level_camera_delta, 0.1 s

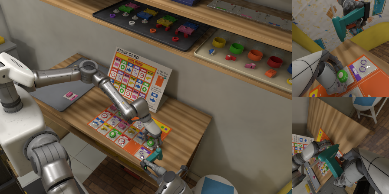R 96 937 569, -78 -2 63, 26 90 35, 44, tips 14 23 137, 30 103 138, 9 63 128, -14 63 126. L 124 1032 752, 0 100 0, -82 0 57, 45, tips 14 -20 134, 26 -81 135, 7 -81 135, -11 -47 60. Base. Camera 1063, 6 68 74, 100 -9 0

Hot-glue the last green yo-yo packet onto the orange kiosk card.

R500500500500500500485t508543487i500505498m497485491r502485492 L501502500500499499485t501486497i499507499m499507498r500501500 B500500500
